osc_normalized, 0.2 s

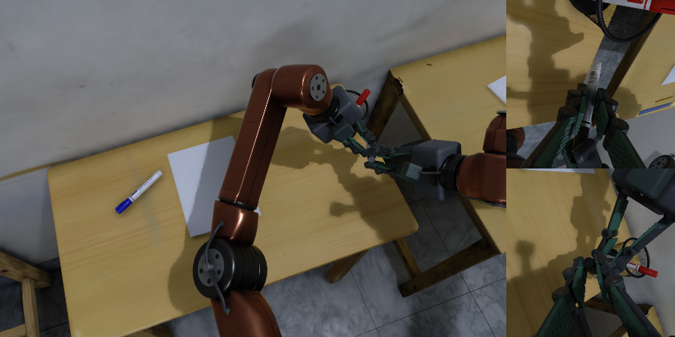R 640 -106 159, 64 28 -72, 76 -10 64, 15. L 692 -121 116, -22 -57 -79, 12 -82 56, 14. Camera 352 255 935, 41 -14 -90, -33 -94 -1

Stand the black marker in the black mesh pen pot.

[-0.001, 0.003, 0.004, 0.000, 0.000, 0.000, 0.99, 0.000, 0.000, 0.000, 0.000, 0.000, 0.000, 1.00]
